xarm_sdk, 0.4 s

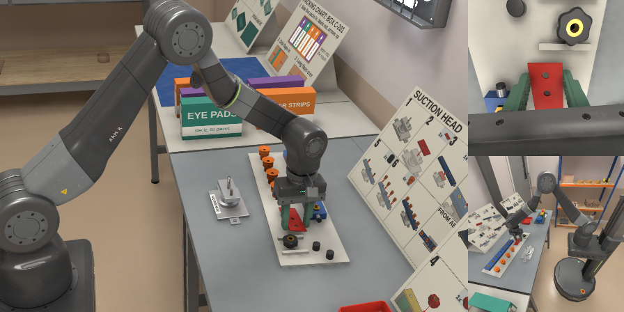R 638 76 20, 0 0 -100, -100 1 0, 42. Base. Camera 226 -861 809, 22 83 -52, 97 -24 4
arm.set_servo_cartesian([638.1, 76.2, 20.0, -179.8, 0.1, -90.8])
arm.set_gripper_position(328)
base.move(0.0, 0.0, 0.0)

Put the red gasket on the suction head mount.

arm.set_servo_cartesian([638.2, 76.5, 28.0, -179.9, 0.1, -90.8])
arm.set_gripper_position(254)
base.move(0.1, 0.0, 0.0)
